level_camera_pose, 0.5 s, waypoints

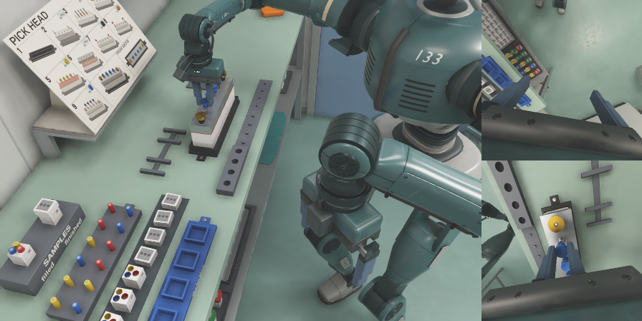R -134 694 930, 0 100 0, -97 0 25, 20. L 107 557 368, 0 100 0, 51 0 -86, 110. Base. Camera 822, -4 70 71, 100 6 0
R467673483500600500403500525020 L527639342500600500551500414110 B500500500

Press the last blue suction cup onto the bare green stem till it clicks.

R466673482500600500403500525009
